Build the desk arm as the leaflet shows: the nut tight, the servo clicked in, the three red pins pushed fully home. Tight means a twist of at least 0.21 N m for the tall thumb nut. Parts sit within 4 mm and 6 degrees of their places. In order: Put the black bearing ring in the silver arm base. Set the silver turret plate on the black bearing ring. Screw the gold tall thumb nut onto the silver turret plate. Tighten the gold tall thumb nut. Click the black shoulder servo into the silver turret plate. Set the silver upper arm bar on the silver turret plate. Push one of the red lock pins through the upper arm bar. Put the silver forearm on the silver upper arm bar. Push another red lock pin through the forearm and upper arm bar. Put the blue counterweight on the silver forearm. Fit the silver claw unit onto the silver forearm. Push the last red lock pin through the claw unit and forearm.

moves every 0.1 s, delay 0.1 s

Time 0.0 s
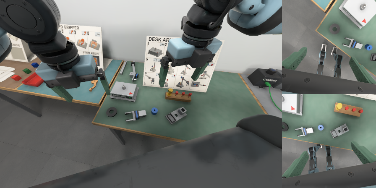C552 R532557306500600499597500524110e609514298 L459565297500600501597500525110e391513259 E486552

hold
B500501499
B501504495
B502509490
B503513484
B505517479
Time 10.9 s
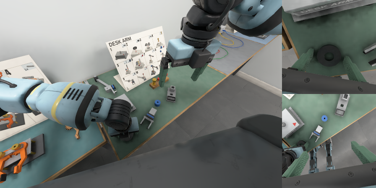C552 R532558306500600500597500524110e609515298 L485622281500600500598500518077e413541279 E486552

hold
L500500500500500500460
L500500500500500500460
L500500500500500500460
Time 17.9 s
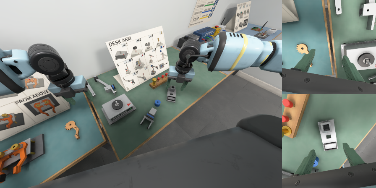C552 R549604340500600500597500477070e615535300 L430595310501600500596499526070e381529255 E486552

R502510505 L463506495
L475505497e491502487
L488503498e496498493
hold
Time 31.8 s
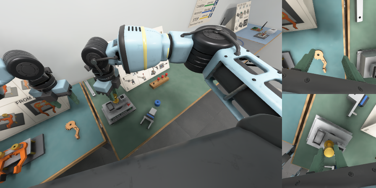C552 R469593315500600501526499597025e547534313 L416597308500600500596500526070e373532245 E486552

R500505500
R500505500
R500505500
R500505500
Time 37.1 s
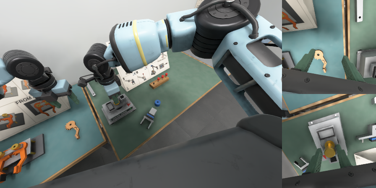C552 R469596315501600501447500585036e544520309 L416597308500600500596500526070e373532245 E486552

R501500500500442500500
R501500501500442500500
R501500500500441500500
R500500500500441500500e502506502
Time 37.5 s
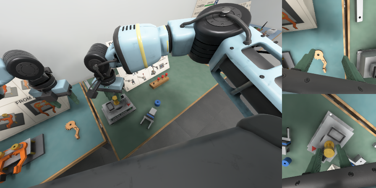C552 R469596315501600501400501503036e545525311 L416597308500600500596500526070e373532245 E486552

R500500500500442500500
R500500501499442500500
R500500501499442500500
R500501501500442500500
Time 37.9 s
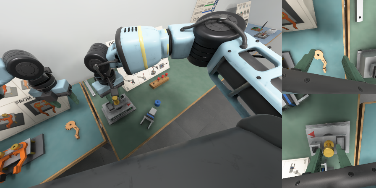C552 R470596315501600500435501424036e546528312 L416597308500600500596500526070e373532245 E486552

R500500501500441500500e502504501
R501500500500441500500
R500500500500441500500
R499500500499441500500
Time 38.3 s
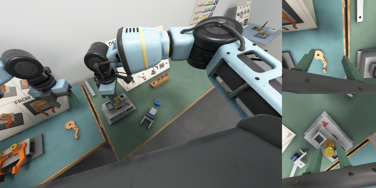C552 R470596315501600501518500402036e547530312 L416597308500600500596500526070e373532245 E486552

R500500500499442500500e499502500
R500500500500442500500
R499500500500442500500
R500501500500441500500
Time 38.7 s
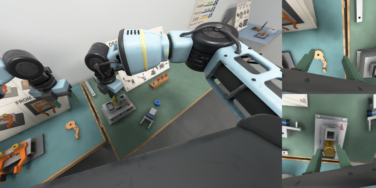C552 R469597316500600501588500452036e547533313 L416597309500600500596500526070e373532245 E486552

R499499501500441500500
R500501500500442499500
R500500500500442500500
R500500500499441500500
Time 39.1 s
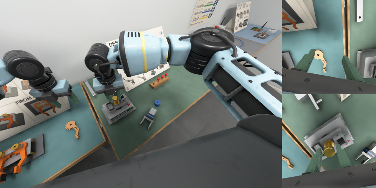C552 R469597316501600501596499527036e547535313 L416598308500600500596500526070e373532245 E486552

R500500500500441500500
R500500499500446500500
R500500500500467500500
R500500500500488500500
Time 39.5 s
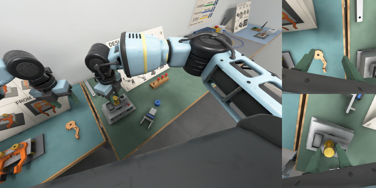C552 R469597315500600500531500595036e547537313 L416598308500600500596500526070e373532245 E486552

hold
R500500500
R500500500500501499464
R500500500500502499500e498495499
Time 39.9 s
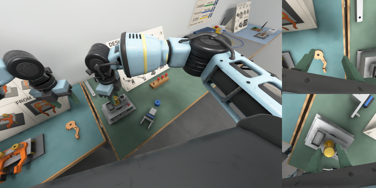C552 R469597315500600500521500598036e547538313 L416598308500600500596500526070e373532245 E486552

R500500500500507500500
R500500500500525501500
R500500500500544500500
R500500500501555500500
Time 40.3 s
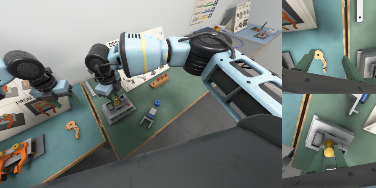C552 R469597315501600500538500593025e547537313 L415598309500600500596500526070e373532245 E486552

R500500500501558500500
R500500500500558500500e500495500
R500500500500558500500
R500500500501559500500
